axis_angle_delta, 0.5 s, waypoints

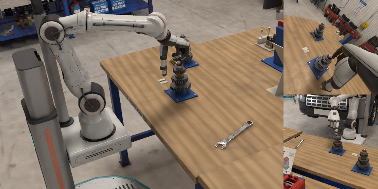R 471 -4 189, 0 1 -100, 91 42 0, 78, tips 21 0 177, 19 137 177, 9 62 105, -14 57 93, -30 55 85. Base. Camera -258 -1470 998, 31 81 -50, 91 -40 -10

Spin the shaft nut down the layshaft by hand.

position: -2.0 2.0 0.0; rotation: -0.39 0.85 -0.34 0.4; gripper: 7.5; index: 0.3 -0.7 0.1; middle: 0.0 0.0 -0.1; ring: 0.0 0.0 0.0; little: 0.0 0.0 0.0
base: 0.0 0.0 0.0
